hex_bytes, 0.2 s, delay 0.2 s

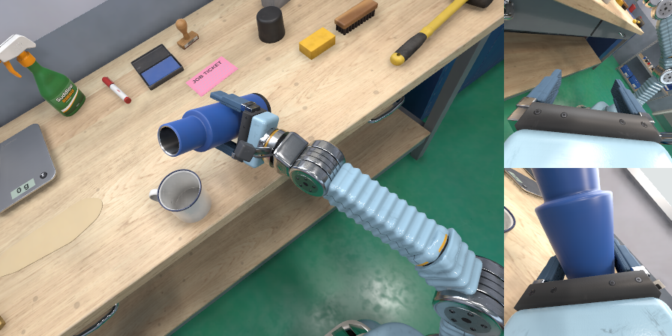R -159 466 383, -81 0 59, 35 -80 48, 79. L -300 639 -87, 39 36 85, 88 -43 -22, 94. Camera 1487, -16 86 49, 98 18 0

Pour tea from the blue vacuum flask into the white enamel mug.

7FD7DB8178187F9785677800800800800800800000
